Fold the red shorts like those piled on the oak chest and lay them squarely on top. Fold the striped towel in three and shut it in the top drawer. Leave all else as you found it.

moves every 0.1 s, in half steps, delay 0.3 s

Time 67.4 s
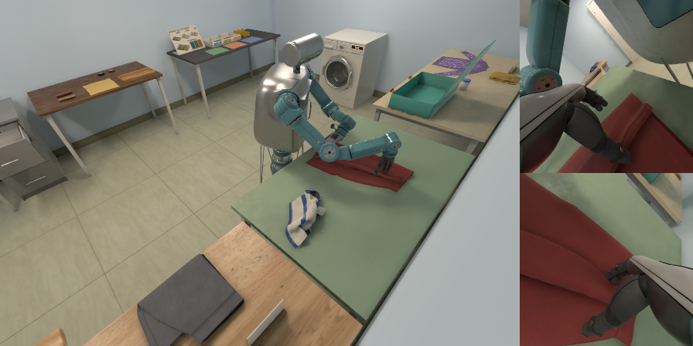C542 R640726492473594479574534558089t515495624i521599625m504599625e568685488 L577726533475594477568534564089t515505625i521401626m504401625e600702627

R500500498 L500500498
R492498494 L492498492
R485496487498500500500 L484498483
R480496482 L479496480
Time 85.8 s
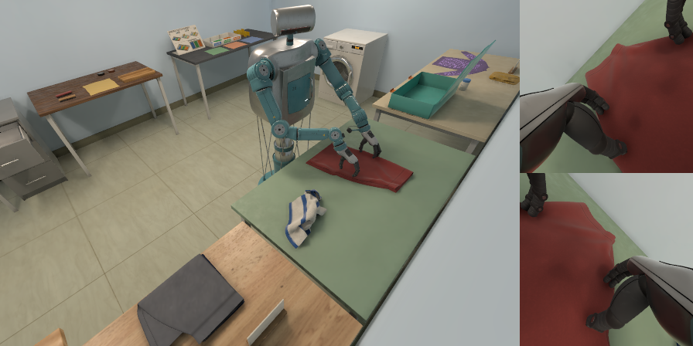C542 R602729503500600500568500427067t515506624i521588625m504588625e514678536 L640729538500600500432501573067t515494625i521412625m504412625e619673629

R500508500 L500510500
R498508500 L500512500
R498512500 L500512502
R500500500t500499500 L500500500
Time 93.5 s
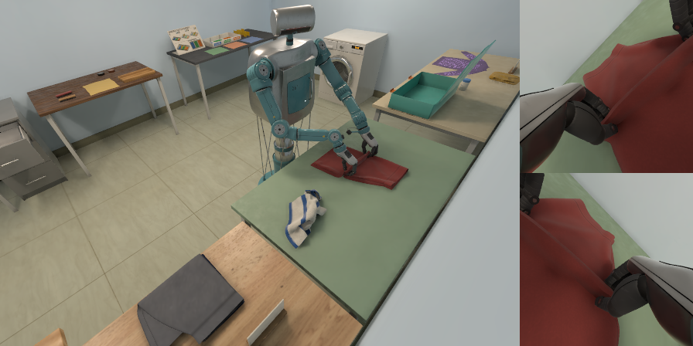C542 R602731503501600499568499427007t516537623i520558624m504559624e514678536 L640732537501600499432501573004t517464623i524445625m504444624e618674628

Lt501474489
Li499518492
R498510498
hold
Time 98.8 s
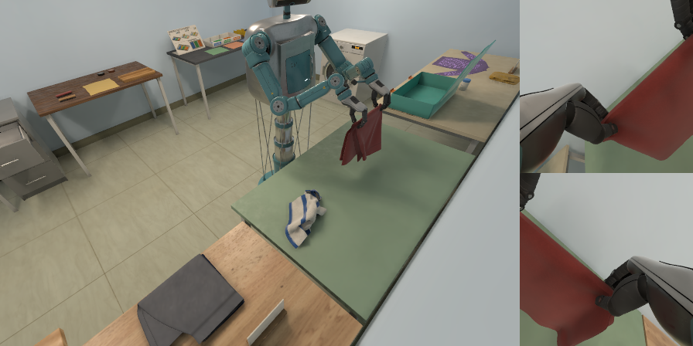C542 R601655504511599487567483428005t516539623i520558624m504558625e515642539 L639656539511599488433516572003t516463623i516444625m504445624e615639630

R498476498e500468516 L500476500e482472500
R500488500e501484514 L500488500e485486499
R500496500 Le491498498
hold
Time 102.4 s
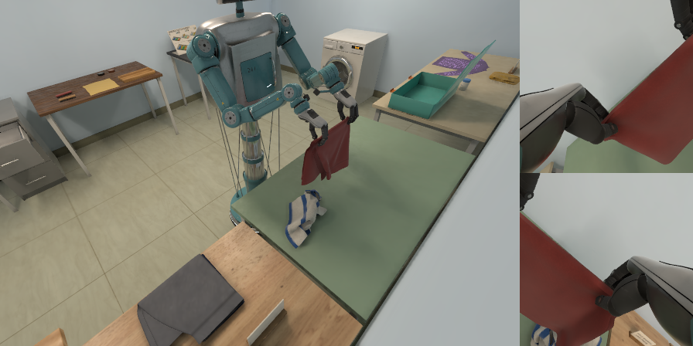C542 R542647454511599487567483428005t516539623i520558625m504558625e453634491 L579647489511599488433516572003t516463623i516444625m504445624e547632577

B496428500
B496427500
B496427500
B496427501
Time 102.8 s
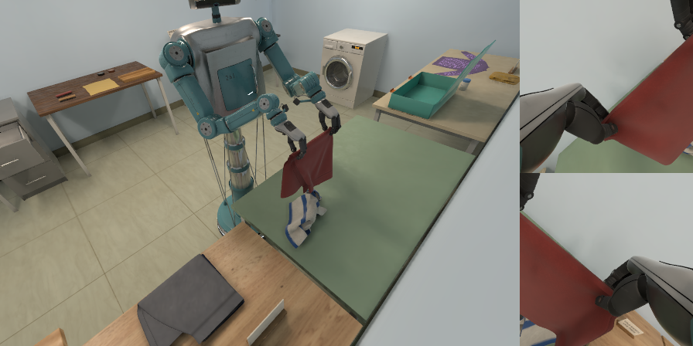C542 R518647434511599487567483428005t516539623i520558625m504558625e428634471 L555647469511599488432516572003t516463623i516444625m504445624e523632557

B496427501
B496427500
B495427500
B495428500
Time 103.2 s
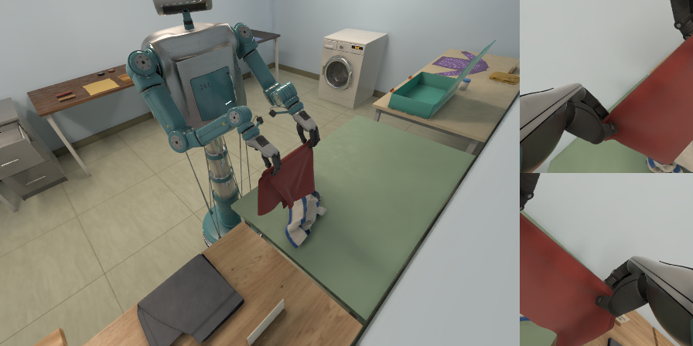C542 R493647413511599487567483428005t516539623i520558625m504558625e403634449 L530647448511599488432516572003t516463623i516444625m504445624e498632536

B496429501
B496431501
B496432500
B496434500
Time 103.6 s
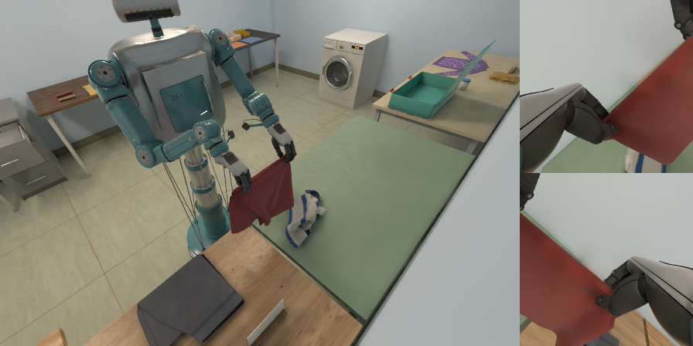C542 R468647392511599487567483428005t516539623i520558625m504558625e379634429 L505647428511599488432516572003t516463623i516444625m504445624e473632515

B497436500
B497439500
B496441500
B496444501
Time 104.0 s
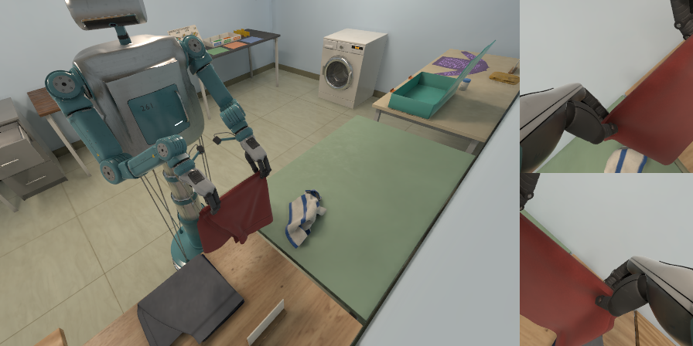C542 R445647373511599487567483428005t516539623i520558625m504558625e356634410 L482647408511599488432516572003t516463623i516444625m504445624e450632496

B497447501
B497450500
B497453500
B498457500
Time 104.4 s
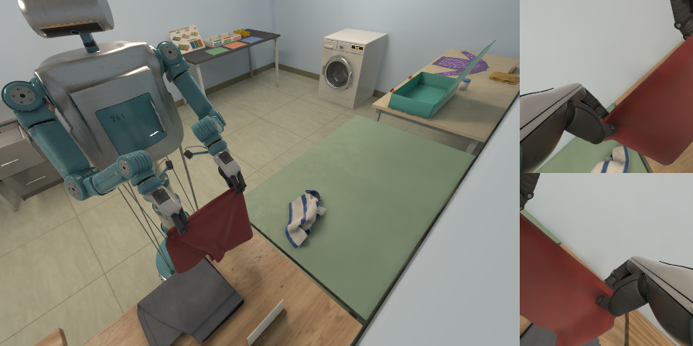C542 R425647356511599487568483428005t516539623i520558624m504558625e337634393 L462647392511599488432516572003t516463623i516444625m504445624e431632480

B498460500
B498464500
B498468500
B498472500
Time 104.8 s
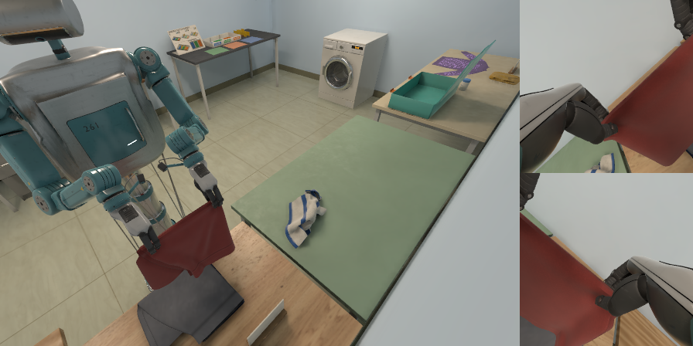C542 R410647343511599487568483428005t516539623i520558624m504558625e322634381 L447647379511599488432516572003t516463623i516444625m504445624e416632467

B499477500
B499481500
B499485500
B499489500
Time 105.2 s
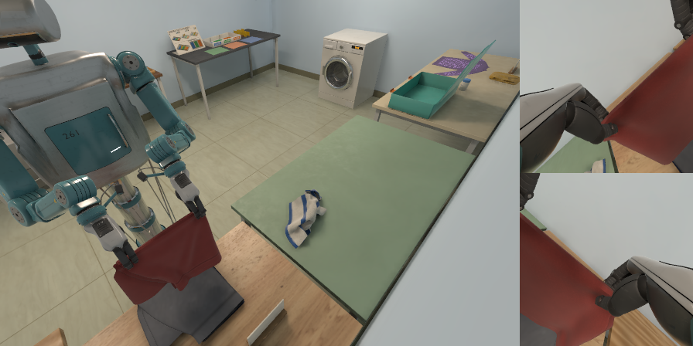C542 R399647334511599487568483428005t516539623i520558624m504558625e312634372 L436647370511599488432516572003t516463623i516444625m504445624e406632459

B500494500
hold
hold
hold
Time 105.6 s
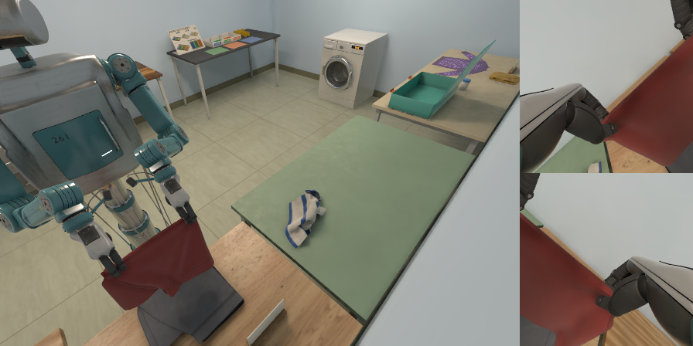C542 R394647330511599487568483428005t516539623i520558624m504558625e308634369 L432647366511599488432516572003t516463623i516444625m504445624e402632456

hold
hold
hold
hold
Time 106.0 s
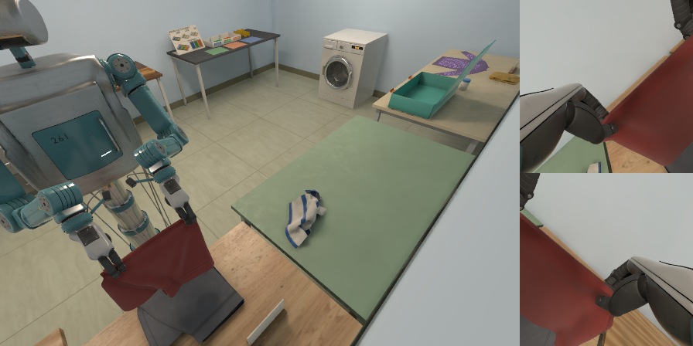C542 R395647331511599487568483428005t516539623i520558624m504558625e308634369 L432647366511599488432516572003t516463623i516444625m504445624e402632456

L500500500
hold
hold
R500500500
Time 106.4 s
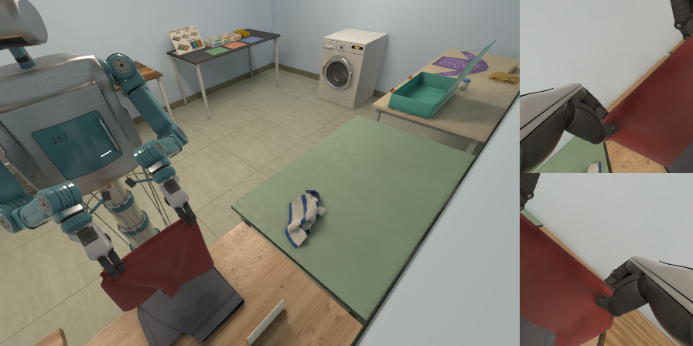C542 R395647330511599487568483428005t516539623i520558624m504558625e308634369 L432647366511599488432516572003t516463623i516444625m504445624e402632456

hold
hold
hold
hold
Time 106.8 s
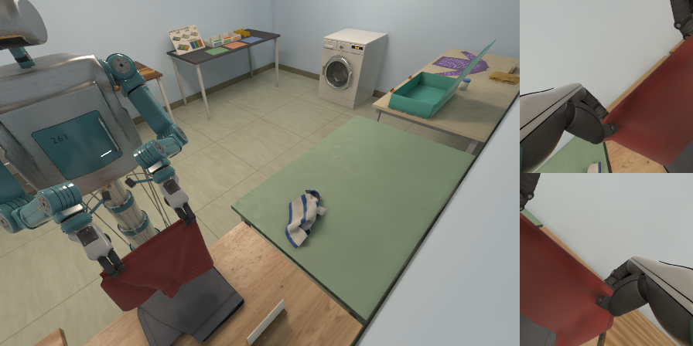C542 R395647330511599487568483428005t516539623i520558624m504558625e308634369 L432647366511599488432516572003t516463623i516444625m504445624e402632456

hold
R515496484e508486480 L515498484e517484492
R531494466e516470462 L530494469e531468483
R537494457500500498500e519462457 L538494459498500498500e534460476
R537494457e517460459 L538494459e529460475
R536492459e520458463 L536492461e520464471
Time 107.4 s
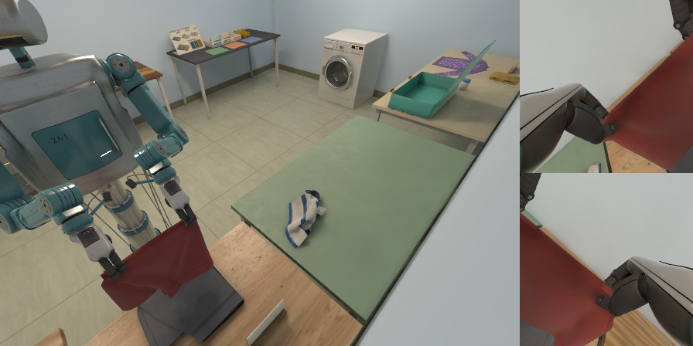C542 R398646327511599487568483428005t516539623i520558624m504558625e310631365 L435647363511599488432516572003t516463623i516444625m504445624e405629454

R536492459498500498500e521458467 L536492461498500498500e511468467
R536494459e526460478 L538492459
R537494457498500498500 L538492459498500498500
R538494459 L538492459
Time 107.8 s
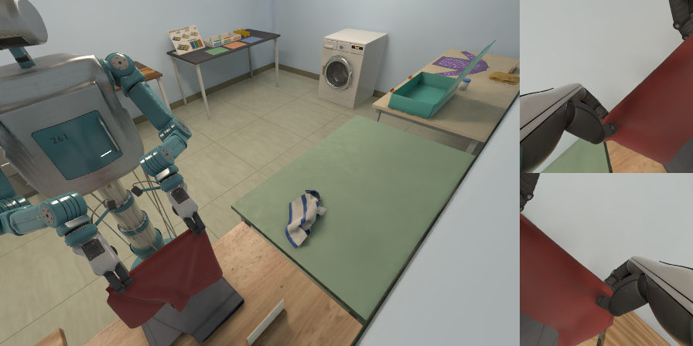C542 R406645318512598487567482428005t516539623i520558624m504558625e315622357 L443645354512598487432518571003t516463623i516444625m504445624e410621447

R536492459499498496500 L538492459498500498500
R536492459 L538492459
R536494459498500498500 L536494459498500498500
R537496463498500498500 L536494461
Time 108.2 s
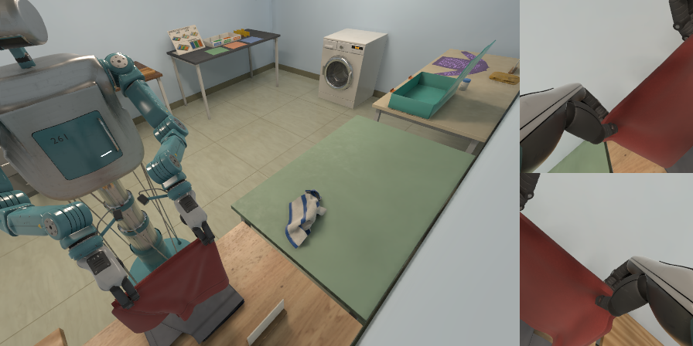C542 R414644309513598486567481429005t516539623i520558625m504558625e322613356 L451644345513598486432519571003t516463623i516444625m504445624e410613439

R535496465 L533494464498502498500
R521494477498500498500 L523494476
R508494490 L508496490498500498500
hold
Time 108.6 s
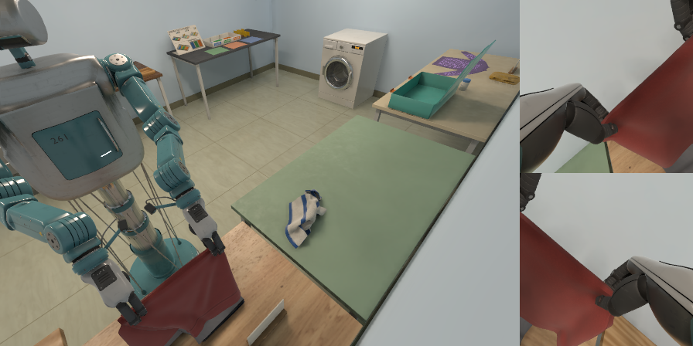C542 R421644301513598486568480429004t516539623i520558625m504558625e333598357 L459643336513598486433519571003t516463623i516444625m504445624e407600428

L500498500
hold
hold
hold
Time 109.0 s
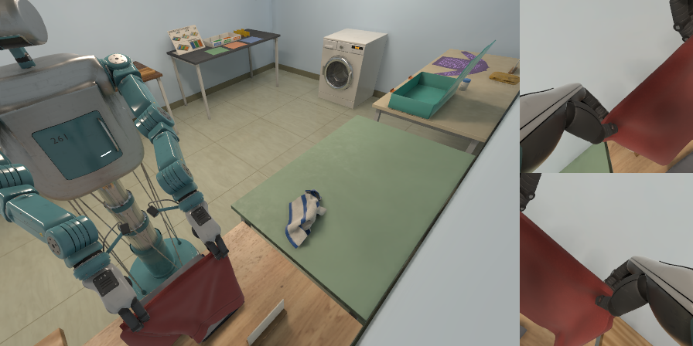C542 R422643300514598485567479429004t516539623i520558625m504558625e335594358 L460643335514598485433521571003t516463623i516444625m504445624e406597426

hold
R500504498 L500504500
R500516498e497520497 L500518500e500518498
R500532500e495546495 L500534500e500542500
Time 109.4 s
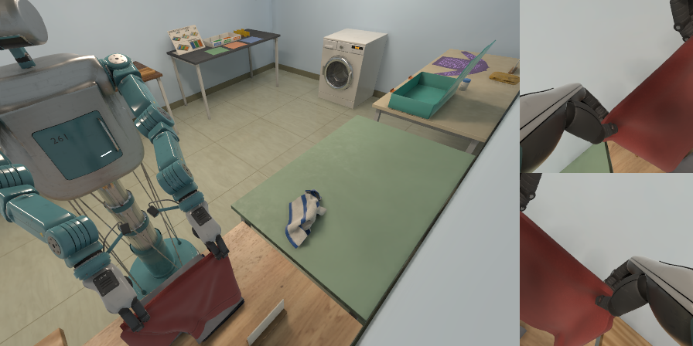C542 R423643300514598485567479429004t516539623i520558625m504558625e335594358 L460643335514598485433521571003t516463623i516444625m504445624e406596426

R500552500e498556498 L500550500e498554498
R502552498e502552502 L502550500e497552497
R500550500e500554500 L500550502e498552498
R500542500e498554498 L500542500e500550500
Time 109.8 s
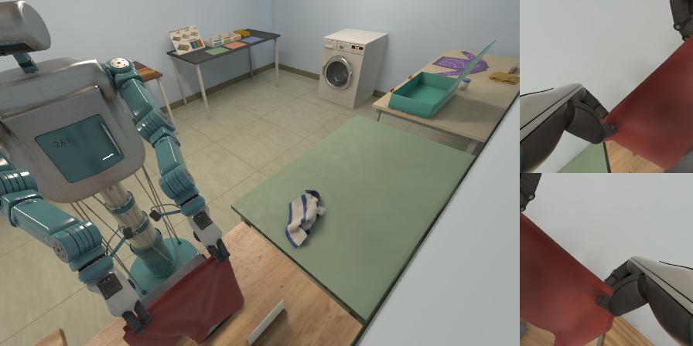C542 R423650300514598485567479429004t516539623i520558625m504558625e335601358 L460650335514598485433520571003t516463623i516444625m504445624e406603425

R500538500e498556498 L500538500e502552500
R500538500e498558498 L500538500e502554502
R500538500e498558498 L500538500e500554502
R500536500e498556498 L500536502e500554500
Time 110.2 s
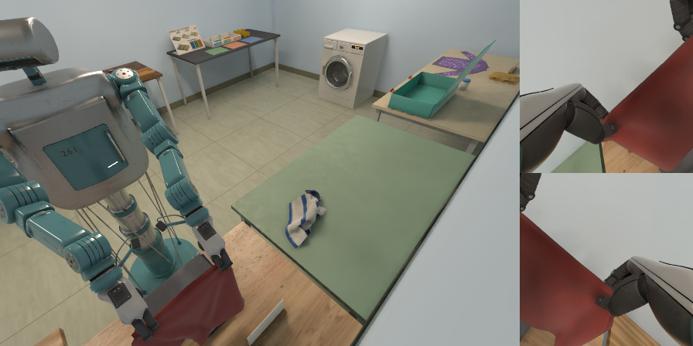C542 R422660300514598485567479429004t516539623i520558625m504558625e335613358 L460660335514598485433520571003t516463623i516444625m504445624e406615425

R500526500e498556498 L500526500e500554500
R498512500e498538500 L500512500e500536500
hold
L498496500
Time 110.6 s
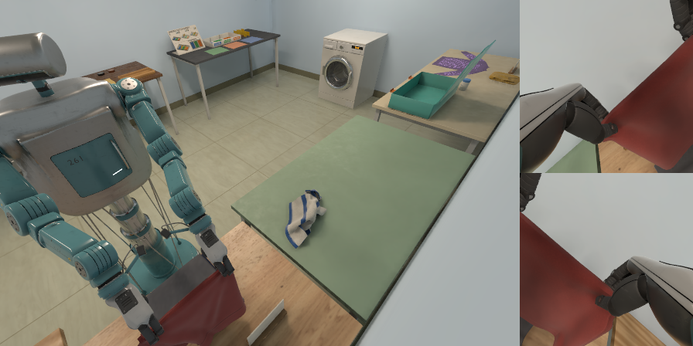C542 R423668300514598485567479429004t516539623i520558625m504558625e335625357 L460668335514598485433521571003t516463623i516444625m504445624e406627426

hold
hold
hold
hold
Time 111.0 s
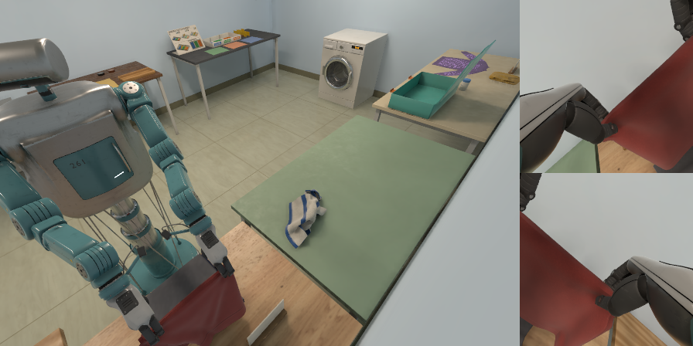C542 R422668300514598485567479429004t516539623i520558625m504558625e334627358 L460668335514598485433521571003t516463623i516444625m504445624e406628426

hold
hold
hold
hold
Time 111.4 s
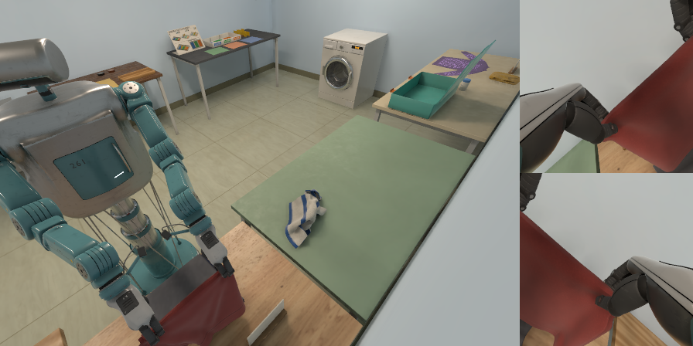C542 R422668300514598485567479429004t516539623i520558625m504558625e334627358 L460668335514598485433521571003t516463623i516444625m504445624e406628426

hold
hold
hold
R496510501500500498500 L499510504500500498500
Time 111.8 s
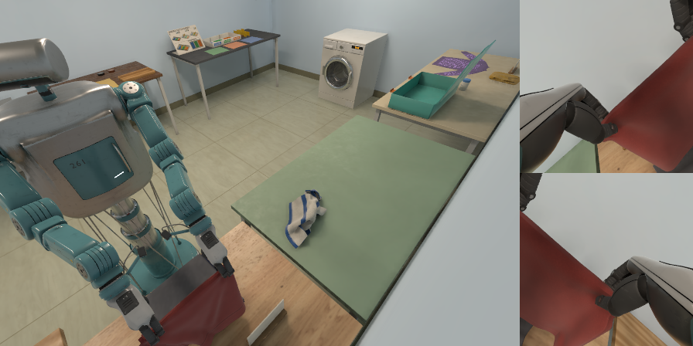C542 R422668300514598485567479429004t516539623i520558625m504558625e334627358 L460668335514598485433521571003t516463623i516444625m504445624e406628425

R495520505 L495520507
R493524506498502498500 L494524508498498498500
R493524506498502498500e483524496 L494522508e506522517
R490524510497500497500e474530492 L490526510497500497500e510528524
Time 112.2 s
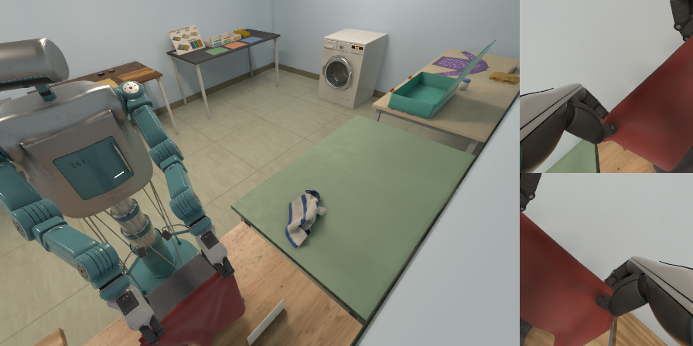C542 R422670300515598485567479429004t516539623i520558625m504558625e334629358 L459670335514598485433521571003t516463623i516444625m504445624e406630426

R487528513495500495500e468536493 L489528515497500495500e507534531
R485528514495500495500e468536495 L487528515495500495500e501538531
R485526516495500495500e468534495 L485526516495500495500
R484520518495500495500e465538498 L484520520495500495500
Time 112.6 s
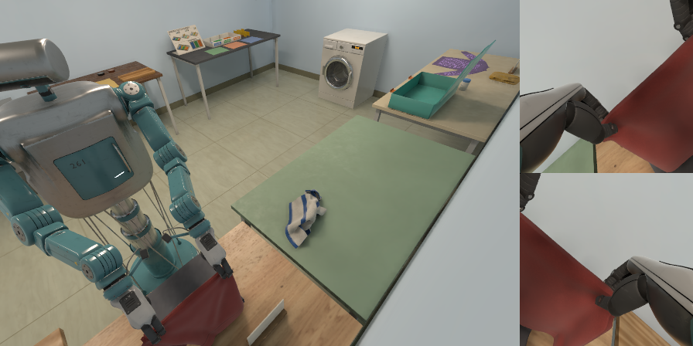C542 R420675302517597482566475429004t516539623i520558625m504558625e329636357 L457675337517597482433525570003t516463623i516444625m504445624e407636431

R480514519494500493500e464540502 L482514520493500495500
R478512521494500493500 L481512523492500494500
R480510521492500494500 L480512521492500494500
R480514521492500494500 L481514523494500493500
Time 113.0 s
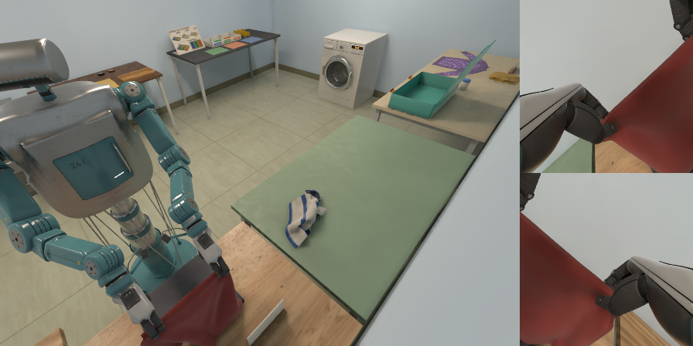C542 R417680306521595478565470430004t516539623i520558625m504558625e321644357 L454680341521595478434530569003t516463623i516444625m504445624e405645438

R480514521494500493500 L482512520494500493500i503519492
R482516518495500495500 L484514518495500495500
R485518516495500495500 L485518516495500495500t502475489
R487518515495500495500 L487520515495500495500m500508497
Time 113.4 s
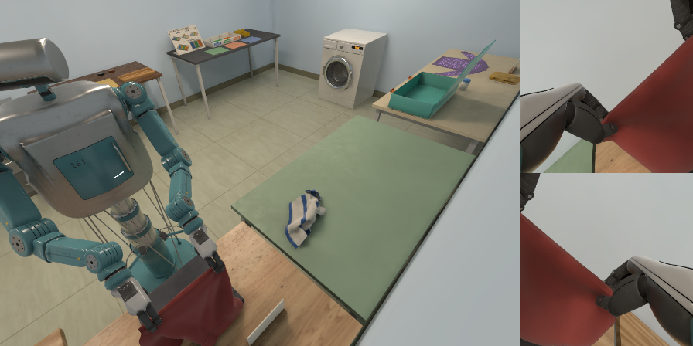C542 R413683310526593473563463432004t516539623i520558625m504558625e314651359 L450682346526593473436537568003t516463623i517444625m504445624e403653445

R487520515493500495500i500483493 L487520515493500495500
R487520515492500494500 L487520515493500495500t501474489
R487518513495500495500 L487518513495500495500
R492510508497500497500 L490510508497500497500
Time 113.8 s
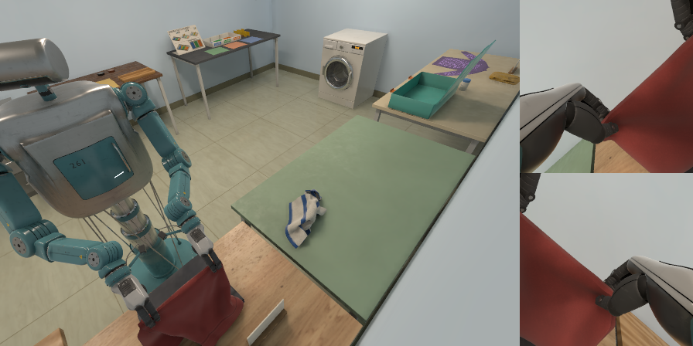C542 R410686314529591469562458434004t516539623i521558625m504558625e309656362 L447686349529591469438542566003t517463623i519444625m504445625e400658451

Lm501509496
Li500520491
hold
Li498520491
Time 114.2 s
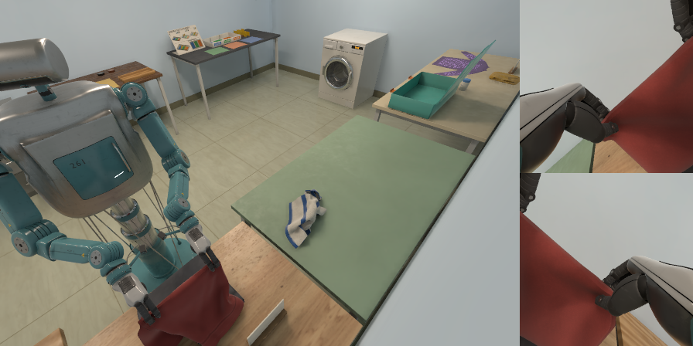C542 R408689315531589467561454435004t517539623i523558625m504558625e307659364 L445689351531589467439545565003t518462624i519444625m504445625e398660454

Lt500472488i492517493m500510495
Li493518492
Li500520491
R500500500 Lt503472488i501521491m500510495
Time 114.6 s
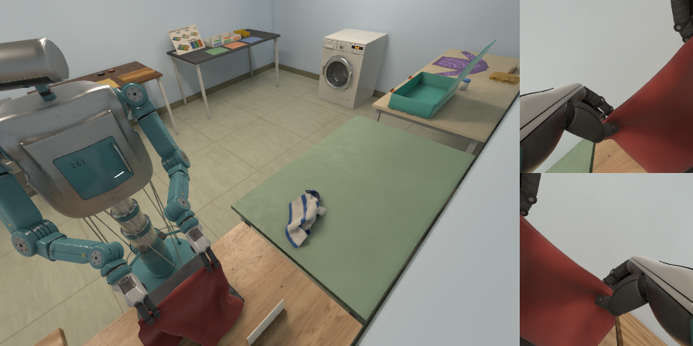C542 R408689315531589467561454435004t517539623i523558625m504558625e307659364 L445689351531589467439545565003t516463624i520445625m505445625e398660454

hold
hold
Lt502471487
hold
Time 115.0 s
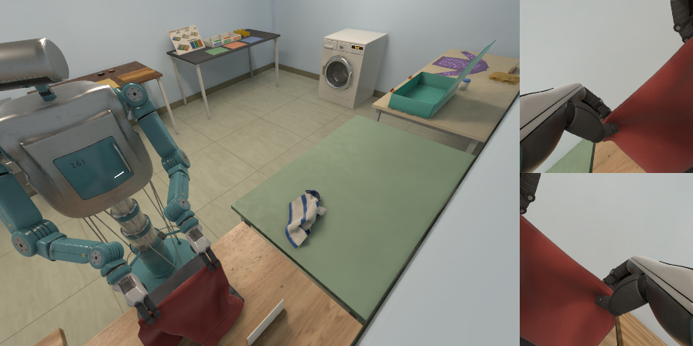C542 R408689315531589467561455435004t517539623i523558625m504558625e307659364 L445689351531589467439545565003t517464624i523446626m504446625e398660453

Li495519491
hold
R497502503 L498504502500500498500
R489512513495500495500 L490512512495500495500
R480522521492500492500 L482522520492500494500e493518532
R477524526492498492500 L479526525492500492500e496518538
R479526523492500492500 L479528525492500492500e485518534
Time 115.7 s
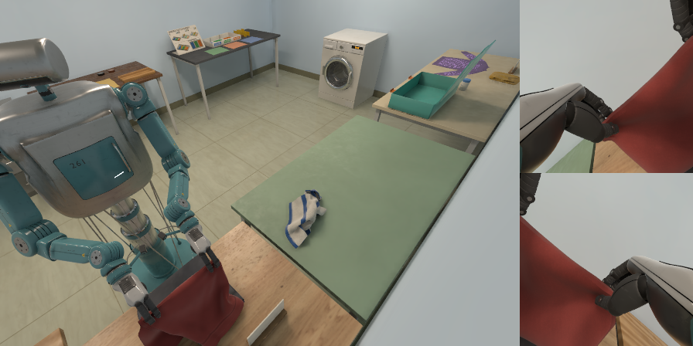C542 R407690316532588466560453436004t517539623i523558625m504558625e305660365 L444690351532588466439547564003t517464624i523446626m503446625e397662455

R479526523490500492500 L479528523490500492500e474520530
R479526525490500492500 L481528523492500492500e472520529
R479526523492500492500 L479528523492500492500e479516527
R479528523492500492500e475516524 L479526523492500492500e486512528
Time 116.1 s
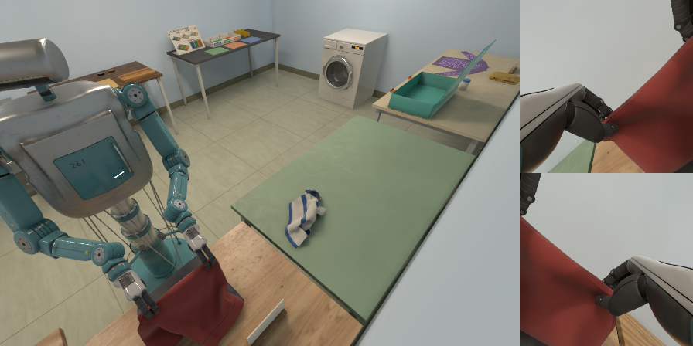C542 R403695321538584460557445439004t517539623i523558625m504558625e299665371 L440695356537584460442555561003t517464624i523446626m503446625e394666463

R479528523490500492500e473512516 L481528523490500490500e490510529
R477528524490500492500e474510512 L479528523490500490500e491508525
R479528523492500492500e479508515 L481528523492500492500
R479530525492500492500e482508518 L481530523492500494500
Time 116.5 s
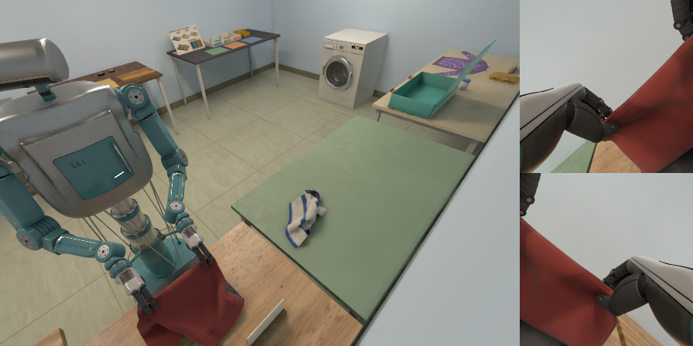C542 R398701326542578455554438443004t517539623i523558625m504558625e293669377 L436701361543578455446562557003t517464624i523446626m503446625e390669469

R481532523492500492500 L479532523492500492500
R481532523492500492500 L479530523492500492500
R479530523492500492500 L481530523492500492500
R478530521490500492500 L482530522492498492500
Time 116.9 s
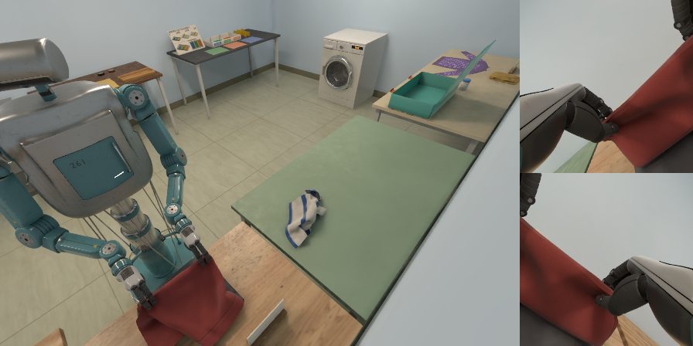C542 R394707331547573450550431447004t517539623i523558625m504558625e289671380 L431707366547572450450569553003t517464624i523446626m503446625e386670473

R478530521490500492500 L481532523490500492500
R480532521492500492500 L480532521490500492500
R480534521492500492500 L482532520492500492500
R482534520492500492500 L482532518492500494500
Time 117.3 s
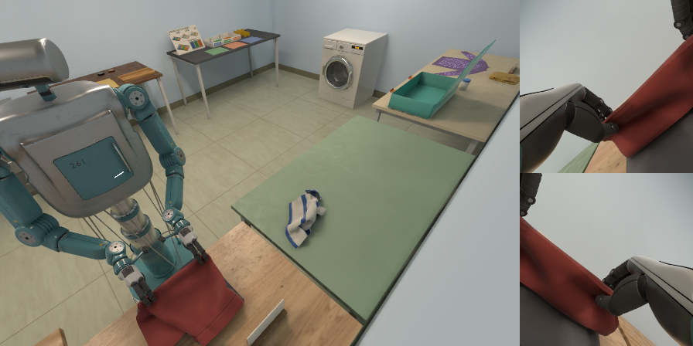C542 R389713336551566445546425452004t517539623i523558625m504558625e287671382 L427714371552566445455575548003t517464624i523446626m503446625e385671475

R484534518492500494500 L482534518492500494500
R485528516492500494500 L483530516492500494500
R492516508
L498506502
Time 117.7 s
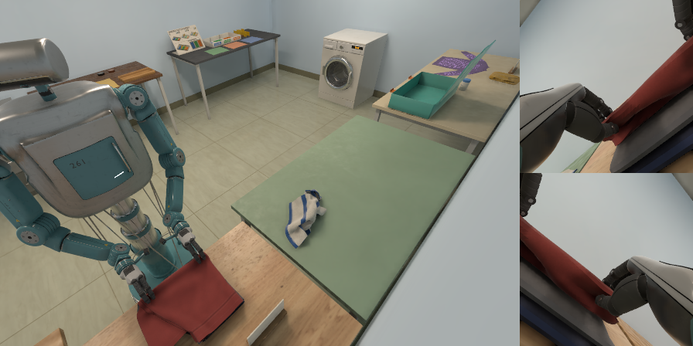C542 R385720340555560442541420457004t517539623i523558625m504559625e289671382 L423720375555559441459580543003t517463624i523446626m503445625e384671474

hold
R500500500 L500502500
hold
hold
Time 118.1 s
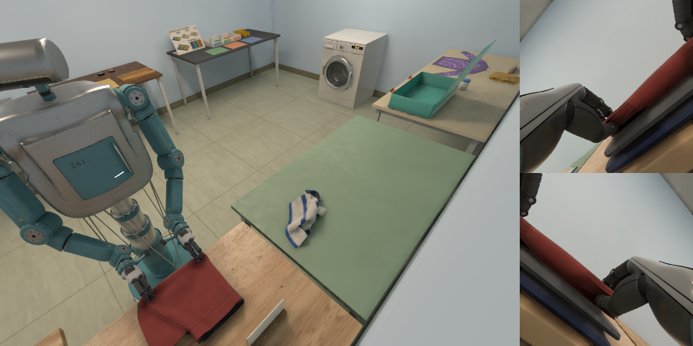C542 R384722341556557441539418458004t517540623i523558625m504559625e290671383 L422722376556557440461582541003t517464624i523445626m503445625e384671472

R497500505 L495502505
R494500508 L490502510502498500500
hold
hold
hold
